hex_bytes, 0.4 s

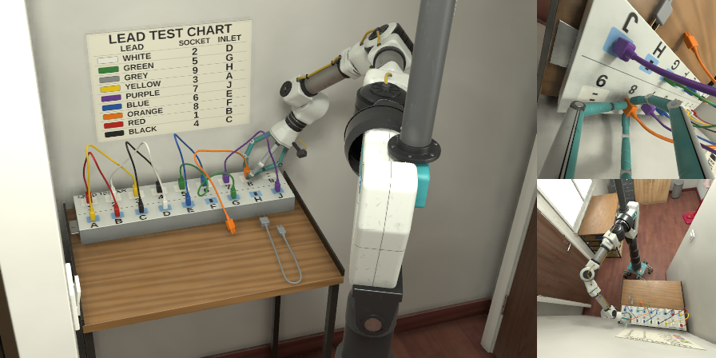R -14 1229 1867, -59 81 -3, -78 -57 -26, 14, tips 0 -5 194, 15 6 197, -17 8 197. Base. Camera 2116, 2 56 83, 100 -3 0

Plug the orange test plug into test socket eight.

80E7C584F800800800F0B80D8267E18337E680B7CE7E5818800800800
